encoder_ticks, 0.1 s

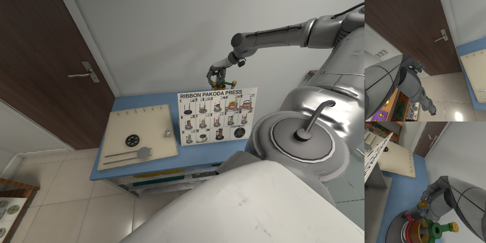R joints 87 104 -104 99 130 -40 -42, 537 -579 222, -1 0 -100, 83 56 -1, 18, tips 16 34 134, 26 69 135, 7 68 134, -11 44 63. L joints 62 69 -19 124 75 -106 57, 583 313 465, 0 0 -100, -100 0 0, 104, tips 9 10 133, 25 -112 135, 7 -113 135, -11 -113 131. Torso joints 748. Base. Head -35 50. Camera 118 -45 641, 52 -37 -77, -57 -82 0
3035,3236,869,3179,3527,1597,1567,18,16,34,134,26,69,135,7,68,134,-11,44,63,2752,2837,1834,3461,2903,839,2695,104,9,10,133,25,-112,135,7,-113,135,-11,-113,131,748,0,0,2048,1650,2621

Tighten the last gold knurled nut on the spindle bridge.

3039,3268,842,3272,3312,1692,1876,3,18,62,123,24,53,131,6,56,130,-11,45,61,2752,2836,1834,3461,2903,839,2695,104,9,10,133,25,-112,135,7,-113,135,-11,-113,131,748,0,0,2048,1651,2621
